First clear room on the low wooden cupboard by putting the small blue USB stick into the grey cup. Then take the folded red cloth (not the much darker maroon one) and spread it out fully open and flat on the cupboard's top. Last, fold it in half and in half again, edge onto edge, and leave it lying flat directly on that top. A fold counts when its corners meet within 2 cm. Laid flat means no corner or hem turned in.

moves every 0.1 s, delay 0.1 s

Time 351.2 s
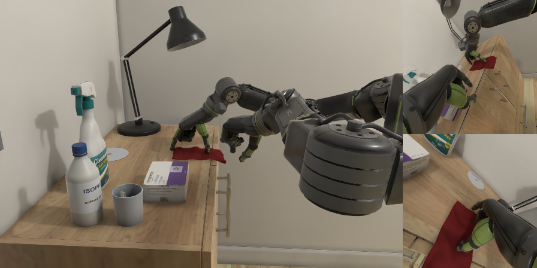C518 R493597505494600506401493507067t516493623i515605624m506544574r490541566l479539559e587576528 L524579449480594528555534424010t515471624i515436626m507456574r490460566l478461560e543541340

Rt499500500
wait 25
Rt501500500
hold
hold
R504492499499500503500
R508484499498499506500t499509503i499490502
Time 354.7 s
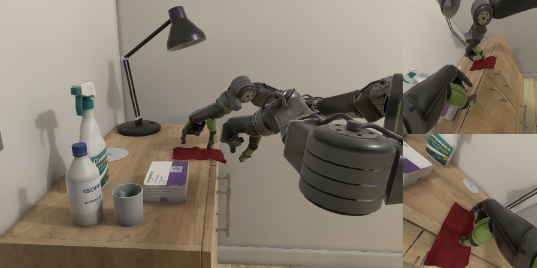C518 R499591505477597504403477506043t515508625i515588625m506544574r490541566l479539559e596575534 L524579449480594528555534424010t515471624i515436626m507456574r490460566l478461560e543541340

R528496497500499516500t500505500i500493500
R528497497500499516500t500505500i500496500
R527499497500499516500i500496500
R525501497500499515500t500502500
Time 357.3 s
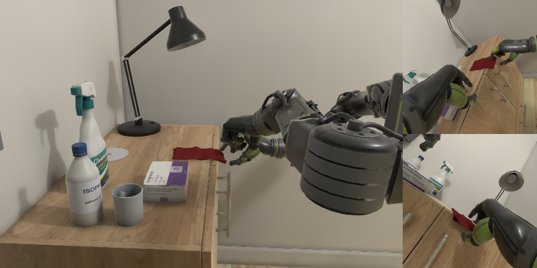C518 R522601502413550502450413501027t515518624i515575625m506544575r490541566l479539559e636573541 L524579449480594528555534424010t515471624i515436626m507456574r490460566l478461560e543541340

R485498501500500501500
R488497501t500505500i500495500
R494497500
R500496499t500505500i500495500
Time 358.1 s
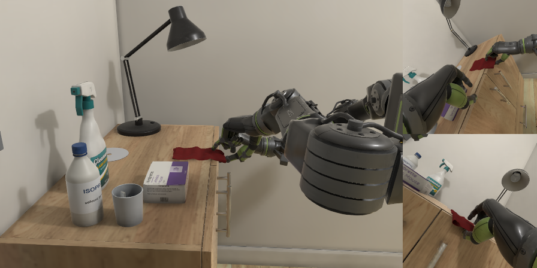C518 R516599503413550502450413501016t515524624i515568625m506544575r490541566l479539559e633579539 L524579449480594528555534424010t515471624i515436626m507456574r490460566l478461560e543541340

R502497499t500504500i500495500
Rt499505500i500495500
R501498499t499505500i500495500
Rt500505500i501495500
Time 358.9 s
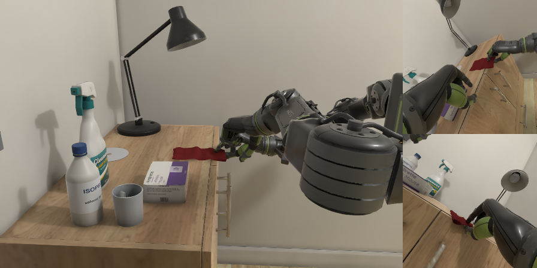C518 R516599503413550502450413501000t515535625i516556626m506544575r490541566l479539559e633577540 L524579449480594528555534424010t515471624i515436626m507456574r490460566l478461560e543541340

Rt500505500i501494499
Rt500501499i501494498
Rt500506498i501494498m500500499
Rt501510497i502490497m500500497r500500498l500500498
Rt501512497i502490497r500500497l501500497
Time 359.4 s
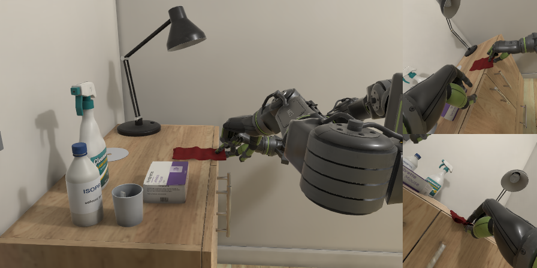C518 R516599503413550502451413501000t515537625i517552626m506544574r490541566l479539559e633577540 L524579449480594528555534424010t515471624i515436626m507456574r490460566l478461560e543541340

Rt501510497m500500497
Rm500500497r500500497l501501498
Rm500500497l500501498
R500498500500500499500m500500497r500501498
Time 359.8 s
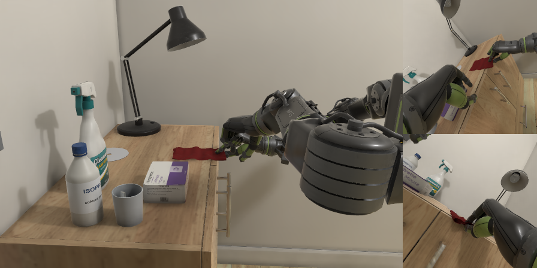C518 R516599503413549502451413501000t515538625i518551626m507544570r490540562l479539556e633577540 L524579449480594528555534424010t515471624i515436626m507456574r490460566l478461560e543541340

R498493500500500495500
R496487499500500491500r500501499l500500499
R494484499500500488500t501511497
R493484500500500486500t501512497
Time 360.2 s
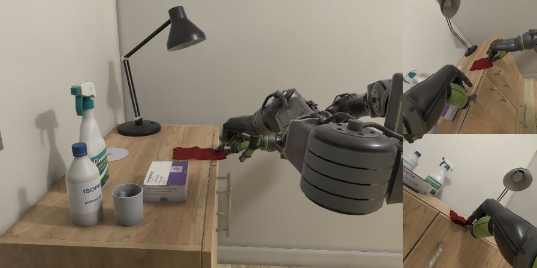C518 R516596503417556501444417501000t515537625i518550625m507544568r490541560l479540555e632572542 L524579449480594528555534424010t515471624i515436626m507456574r490460566l478461560e543541340

R492486500500500485500t501513496i501490496m500500499r500500499
R492487500500500485500t501514496i501488496m500500498r500500498l500501499
R491487500500500486500t501516495i501487495m500501498r499501498l500501498
R489488500500500486500t501517495i502486495m500501498r499501498
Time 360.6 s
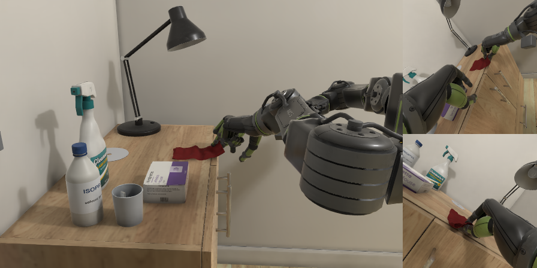C518 R512591503431572501428431501000t515537625i517550625m507544567r490542559l478540554e626562544 L524579449480594528555534424010t515471624i515436626m507456574r490460566l478461560e543541340

R488490500499499485500m500501498r500501498l500501498
R488490499499499485500m500500498r500501498
R489491499500499486500t502517494i502486494
R488492499500499486500m500500499
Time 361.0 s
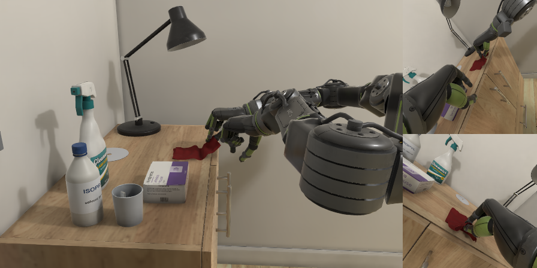C518 R508587504448585501415448501000t514538626i518550625m507545564r490543557l478542551e619563544 L524579449480594528555534424010t515471624i515436626m507456574r490460566l478461560e543541340

R487493499500500486500
R487494498500500486500
R487495499500499486500
R486496500500499486500
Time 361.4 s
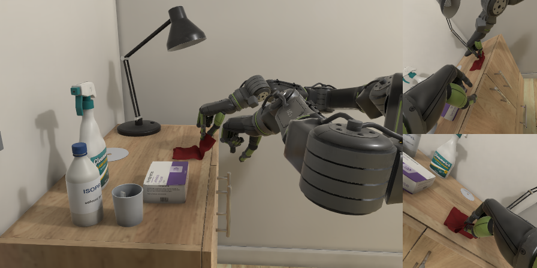C518 R503585503468595500405468501000t514537625i520548625m507545563r490543556l478542551e606567540 L524579449480594528555534424010t515471624i515436626m507456574r490460566l478461560e543541340

R485497500501499486500
R485498499501499486500
R485499499500500486500
R485500500500500486500
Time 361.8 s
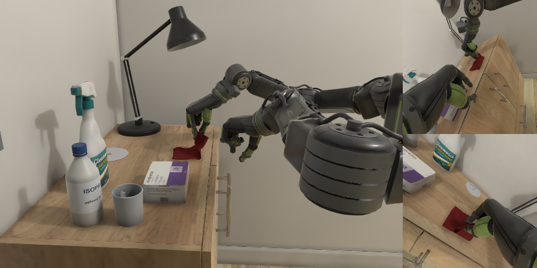C518 R497585503489599500401489499000t513538625i520548625m507545563r490543556l478542551e591567534 L524579449480594528555534424010t515471624i515436626m507456574r490460566l478461560e543541340

R484503500501499486500
R484506499501499486500
R484507499501499487500
R486508500501499488500
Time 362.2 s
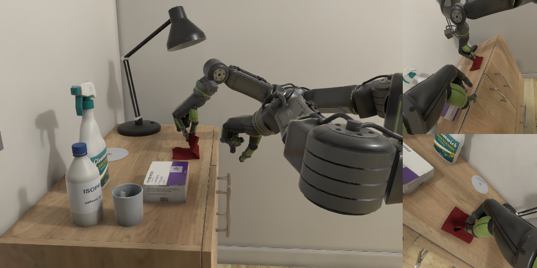C518 R490587503511599500401511498000t513538625i520547625m507545563r490543556l478542551e577564525 L524579449480594528555534424010t515471624i515436626m507456574r490460566l478461560e543540340

R492505499501500493500
R498501499501500498500
hold
hold
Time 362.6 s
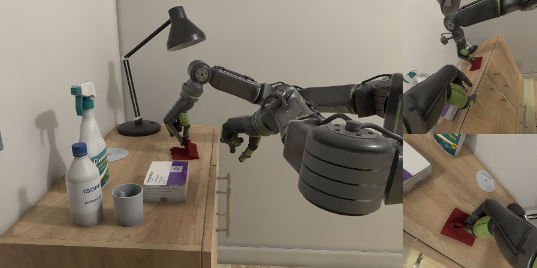C518 R487590503523597501403523497000t512538625i520547624m507545563r490543556l478542551e569561518 L524579449480594528555534424010t515471624i515436626m507456574r490460566l478461560e543540340

hold
R500498499501503500500
R499498499503505499500
R499498499504507499500
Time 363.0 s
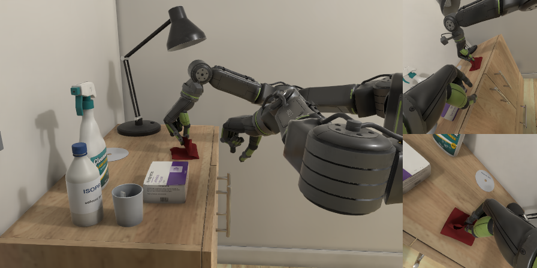C518 R487590504523597501403523498000t512538625i520547624m507545563r490543556l478542551e569561518 L524579449480594528555534424010t515471624i515436626m507456574r490460566l478461560e543540340

R499499498505508499500
R499499499505509498500
R499499499506509498500
R499499499506510498500
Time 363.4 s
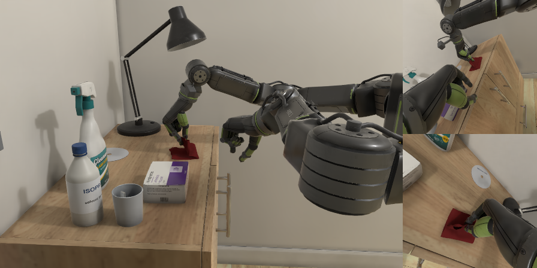C518 R486590503525597504404525511000t512538625i520547624m507545563r490543556l478542551e567560516 L524579449480594528555534424010t515471624i515436626m507456574r490460566l478461560e543540340

R498499499506511499500
R498499499507511498500
R498500498507511498500
R498501499506511497500
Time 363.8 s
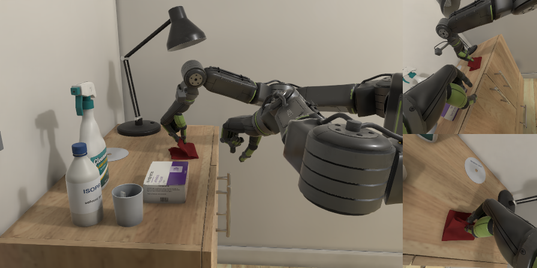C518 R485590504529595509408526529000t512538625i520547624m507545563r490543556l478542551e564559512 L524579449480594528555534424010t515471624i515436626m507456574r490460566l478461560e543540340

R498501499505510496500
R498501499505509495500
R497502499506509495500
R497502499505509495500
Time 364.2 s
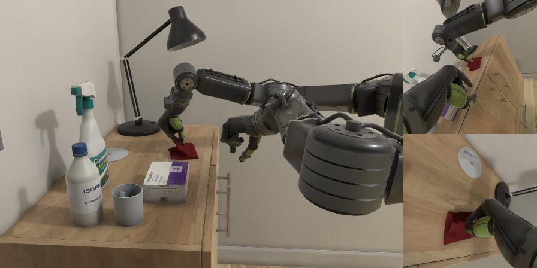C518 R484591504537592511415528545000t512538625i520547624m507545563r490543556l478542551e559557506 L524579449480594528555534424010t515471624i515436626m507456574r490460566l478461560e543540340

R498502499505508496500
R498501500505507496500
R499502500504507496500
R499501499503506497500
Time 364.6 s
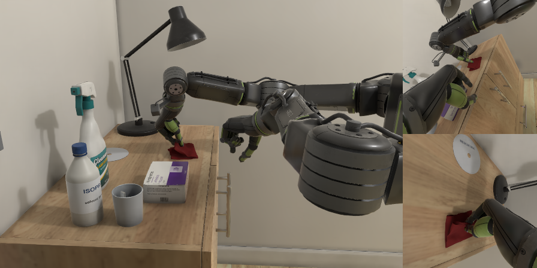C518 R483593504545589513424530557000t512538625i520547624m507545563r490543556l478542551e555554497 L524579449480594528555534424010t515471624i515436626m507456574r490460566l478461560e543540340

R499500499503505498500
R500500499502503499500
hold
hold
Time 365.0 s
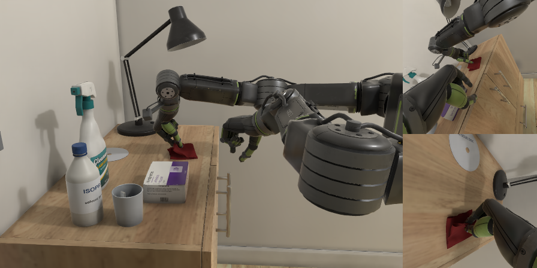C518 R482594503549586512429531564000t512538625i520547624m507545563r490543556l478542551e552551490 L524579449480594528555534424010t515471624i515436626m507456574r490460566l478461560e543540340

hold
hold
R502498499
hold
hold
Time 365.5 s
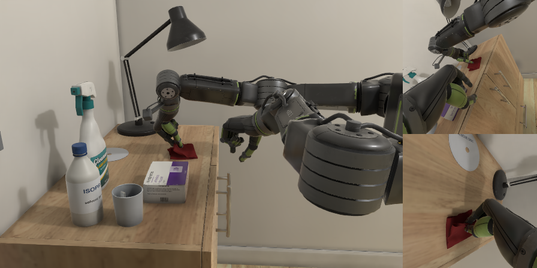C518 R483594503549586513429531564000t512538625i520547624m507545563r490543556l478542551e552552490 L524579449480594528555534424010t515471624i515436626m507456574r490460566l478461560e543540340

R502499500
hold
hold
hold
R500499499t504514496i499491496m500500501r500500501
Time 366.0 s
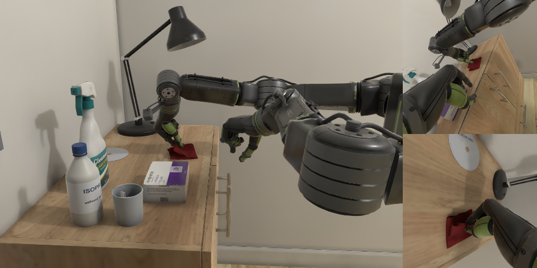C518 R483594504549586513429531564000t512538625i520547624m507545563r490543556l478542551e552552491 L524579449480594528555534424010t515471624i515436626m507456574r490460566l478461560e543540340

Rt503505498i497500499m500499505r500499502l501498503
R500499499t503495499i497512501m500501507r500499505l501498506
R500500499t504492499i497513500m500499509r500498508l501498507
Rt505491500i498514500m500499507
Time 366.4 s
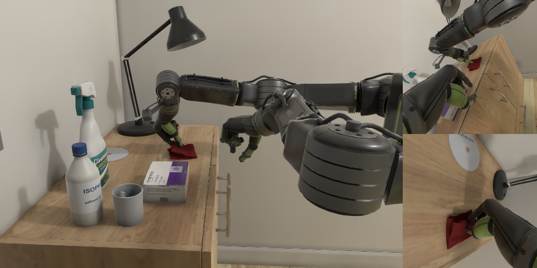C518 R482594504549586513429531564000t513537624i517554625m507545569r490542560l479540555e552552490 L524579449480594528555534424010t515471624i515436626m507456574r490460566l478461560e543540340

Rt501495500i499507500r500498503l500499502
Ri500502500r500500502l500500501
Rt499500500r500500501l500500501
Rr500500501
R500498499500500501500
R496497499500500505500
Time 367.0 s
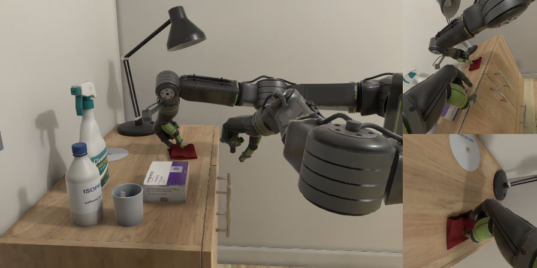C518 R482594503549586513429531564008t515530624i516563625m507543575r490540566l479539560e552552489 L524579449480594528555534424010t515471624i515436626m507456574r490460566l478461560e543540340

R492497499501499510500
R491496499501498512500
R491495499500498513500e508505519
R492493500499498514500
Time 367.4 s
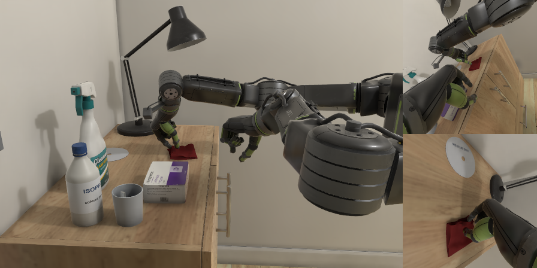C518 R478594503538592514425521563008t515530624i516563625m507543575r490540566l479539560e554554494 L524579449480594528555534424010t515471624i515436626m507456574r490460566l478461560e543540340

R494492500499497514500
R498491501500495512500
R501489503500493511500
R504489504500492511500
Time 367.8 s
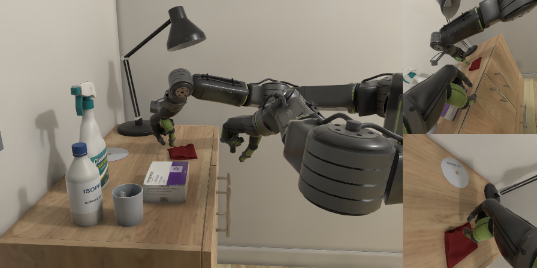C518 R475591504518597515419506559008t515530624i516563625m507543575r490540566l479539560e558557504 L524579449480594528555534424010t515471624i515436626m507456574r490460566l478461560e543540340

R506490505500491510500
R508492506501490508500
R510494507501489507500
R512497508501488506500
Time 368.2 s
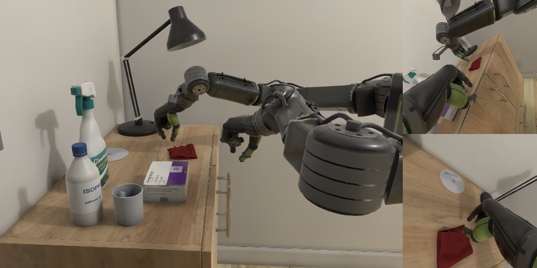C518 R476587507501599517412493547008t515530624i516563625m507543575r490540566l479539560e566560515 L524579449480594528555534424010t515471624i515436626m507456574r490460566l478461560e543540340

R513498510501487505500
R513499509501488504500
R512500508501489503500
R508499505501493502500
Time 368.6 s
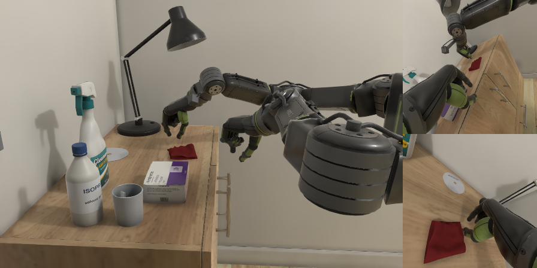C518 R480586511490598518406485530008t515530624i516563625m507543575r490540566l479539560e577562525 L524579449480594528555534424010t515471624i515436626m507456574r490460566l478461560e543541340

hold
hold
hold
hold
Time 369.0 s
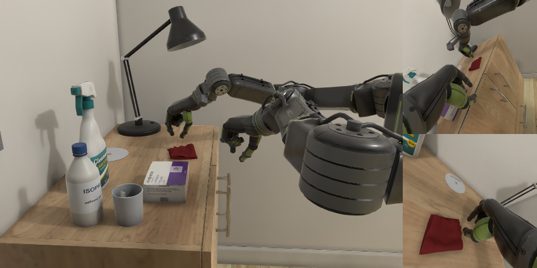C518 R482586512487597518405483524008t515530624i516563625m507543575r490540566l479539560e580563528 L524579449480594528555534424010t515471624i515436626m507456574r490460566l478461560e543541340

R508500499500499498500
R516502499499498496500
R521503499499497495500
R523503499499497495500
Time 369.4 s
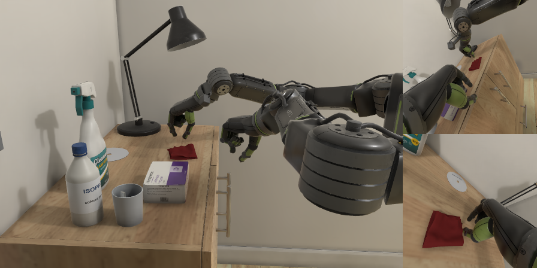C518 R485587512489598517404486523008t515530624i516563625m507543575r490540566l479539560e582563529 L524579449480594528555534424010t515471624i515436626m507456574r490460566l478461560e543541340

R523504499498497494500e514496510
R522505499498497494500
R517508499
R511511499500499499500
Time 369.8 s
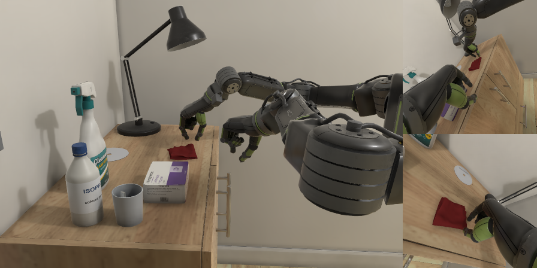C518 R495589512496599515402494519008t515530624i516563625m507543575r490540566l479539560e588561534 L524579449480594528555534424010t515471624i515436626m507456574r490460566l478461560e543541340

R505510499
R502507499
R500504499
R500503499
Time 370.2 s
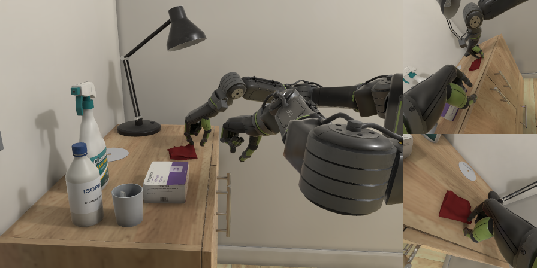C518 R498594512497599515402495518008t515530624i516563625m507543575r490540566l479539560e591563535 L524579449480594528555534424010t515471624i515436626m507456574r490460566l478461560e543541340

R499502499
R497500498
R496499498
R496498499
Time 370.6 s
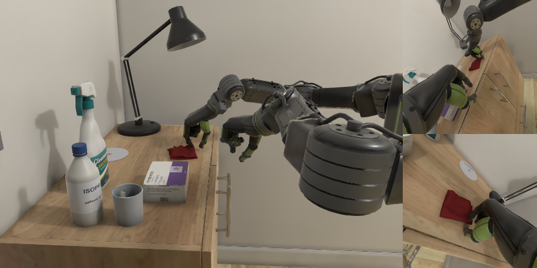C518 R497595512497599515402495518008t515530624i516563625m507543575r490540566l479539560e590563534 L524579449480594528555534424010t515471624i515436626m507456574r490460566l478461560e543541340

R496498499
R497498498
R497499498
R497499499500500500500
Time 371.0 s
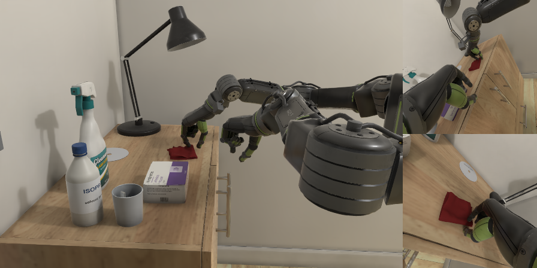C518 R495595512497599515402495518008t515530624i516563625m507543575r490540566l479539560e588564533 L524579449480594528555534424010t515471624i515436626m507456574r490460566l478461560e543541340

R499498499
hold
hold
hold
R500495499
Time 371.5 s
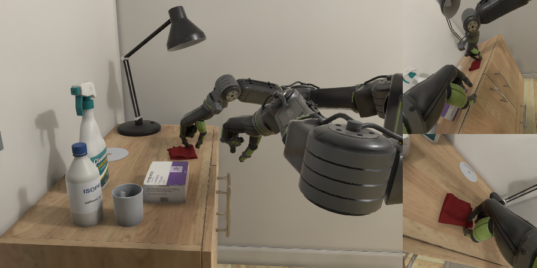C518 R494595511497599514402495518008t515530624i516563625m507543575r490540566l479539560e588564533 L524579449480594528555534424010t515471624i515436626m507456574r490460566l478461560e543541340

R501491499
R504490500
R508492501
R510495502
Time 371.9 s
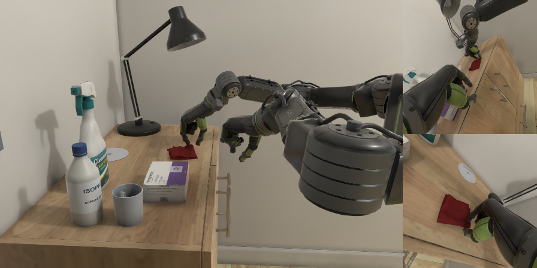C518 R495593512497599514402495518008t515530624i516563625m507543575r490540566l479539560e588563533 L524579449480594528555534424010t515471624i515436626m507456574r490460566l478461560e543541340

R511499502
R508503501
R504505501
R501505499
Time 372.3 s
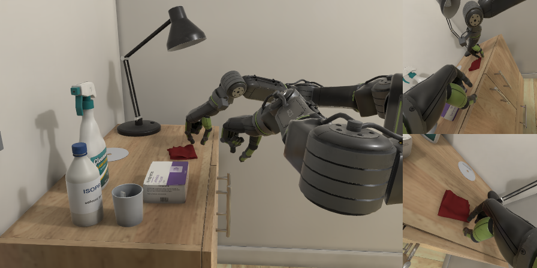C518 R499593513497599514402495518008t515530624i516563625m507543575r490540566l479539560e591563535 L524579449480594528555534424010t515471624i515436626m507456574r490460566l478461560e543541340

R500505499
R499504499
R498502498
R496500498
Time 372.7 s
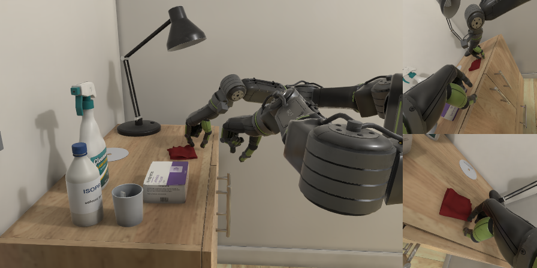C518 R498596513497599514402495518008t515530624i516563625m507543575r490540566l479539560e591563535 L524579449480594528555534424010t515471624i515436626m507456574r490460566l478461560e543541340

R496499498
R496498499
R496498499
R496498498
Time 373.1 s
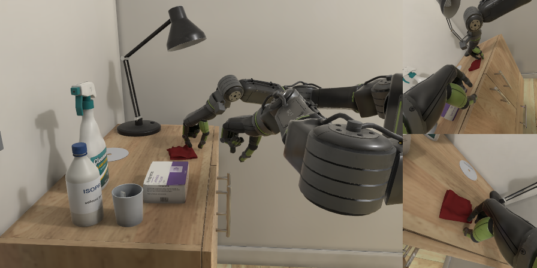C518 R496596513498599514402495518008t515530624i516563625m507543575r490540566l479539560e590564534 L524579449480594528555534424010t515471624i515436626m507456574r490460566l478461560e543541340

R496499498
R497499498
R498498499
R499498499
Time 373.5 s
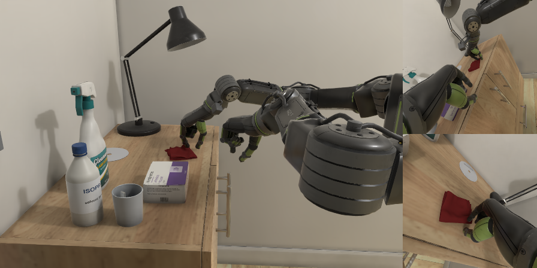C518 R494596512497599514402495518008t515530624i516563625m507543575r490540566l479539560e588564533 L524579449480594528555534424010t515471624i515436626m507456574r490460566l478461560e543541340

hold
hold
hold
R500499500500500497500
R500500500500499494500
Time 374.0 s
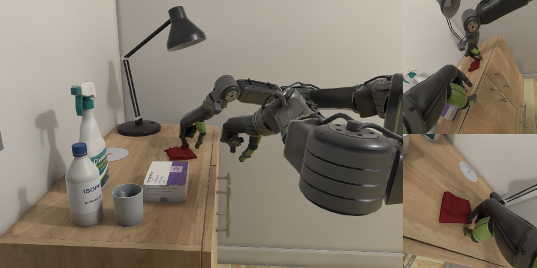C518 R494596512497599514402495518008t515530624i516563625m507543575r490540566l479539560e587564533 L524579449480594528555534424010t515471624i515436626m507456574r490460566l478461560e543541340

R499500500499499493500
R499499501498500492500
R499499500498501491500
R499498499499500491500
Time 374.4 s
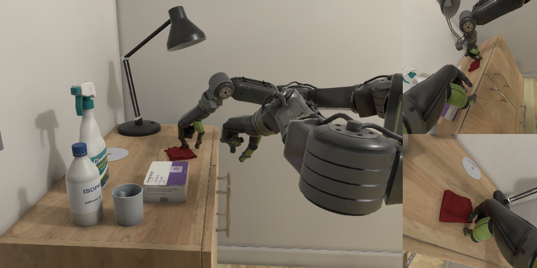C518 R494596512508599513402506517008t515530624i516563625m507543575r490540566l479539560e583563530 L524579449480594528555534424010t515471624i515436626m507456574r490460566l478461560e543541340

R499498499499500491500
R499497500499500492500
R499498500499500495500
R500498499i499499500
